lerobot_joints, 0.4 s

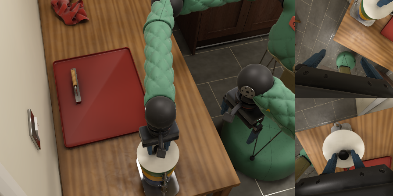R joints 97 9 -90 68 -85 93 -15, 910 119 190, 1 0 -100, 96 -27 1, 44. L joints 85 46 -60 112 96 -115 66, 694 217 287, 0 0 -100, 0 -100 0, 110. Torso joints 593. Camera 1200 533 1153, -31 -50 -81, -86 52 0
{"right_j1.pos": 97.1, "right_j2.pos": 9.1, "right_j3.pos": -89.7, "right_j4.pos": 67.7, "right_j5.pos": -84.8, "right_j6.pos": 93.4, "right_j7.pos": -15.3, "right_grip.pos": 40, "left_j1.pos": 85.0, "left_j2.pos": 46.3, "left_j3.pos": -60.4, "left_j4.pos": 112.2, "left_j5.pos": 96.4, "left_j6.pos": -115.2, "left_j7.pos": 66.3, "left_grip.pos": 100, "t1.pos": 593.2}

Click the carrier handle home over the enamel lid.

{"right_j1.pos": 99.0, "right_j2.pos": 9.7, "right_j3.pos": -88.6, "right_j4.pos": 67.4, "right_j5.pos": -83.7, "right_j6.pos": 95.5, "right_j7.pos": -16.1, "right_grip.pos": 40, "left_j1.pos": 85.0, "left_j2.pos": 46.3, "left_j3.pos": -60.4, "left_j4.pos": 112.2, "left_j5.pos": 96.4, "left_j6.pos": -115.2, "left_j7.pos": 66.4, "left_grip.pos": 100, "t1.pos": 593.2}
